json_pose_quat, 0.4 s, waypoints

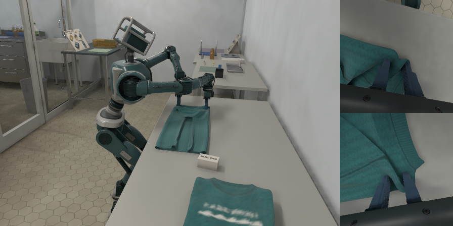R 540 50 815, 0 -5 -100, 20 98 -5, 25. L 351 94 816, 0 -5 -100, 20 98 -5, 25. Base. Camera 159 -1699 1468, 7 93 -37, 100 -6 3
{"right": {"position": [0.540, 0.050, 0.815], "rotation": [0.000, 0.101, 0.995, -0.023], "gripper": 0.025}, "left": {"position": [0.351, 0.094, 0.816], "rotation": [0.001, 0.100, 0.995, -0.027], "gripper": 0.025}, "base": [0.000, 0.000, 0.000]}

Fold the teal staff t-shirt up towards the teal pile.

{"right": {"position": [0.540, 0.046, 0.811], "rotation": [-0.002, 0.101, 0.995, -0.023], "gripper": 0.019}, "left": {"position": [0.351, 0.092, 0.813], "rotation": [-0.001, 0.100, 0.995, -0.026], "gripper": 0.018}}
